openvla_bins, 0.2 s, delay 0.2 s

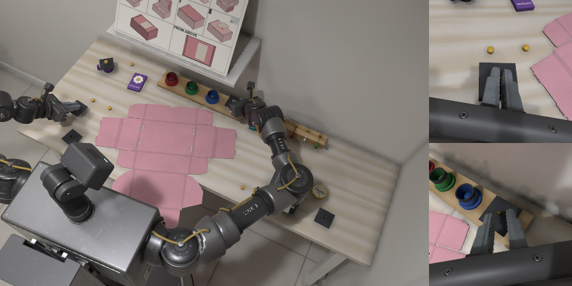R 92 -160 1540, -25 -30 92, 95 -26 17, 19. L -538 -143 1545, 54 -14 83, 69 64 -34, 5. Camera 2138, 3 -49 -87

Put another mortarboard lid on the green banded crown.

147 148 113 129 134 139 43 157 118 130 128 127 126 6
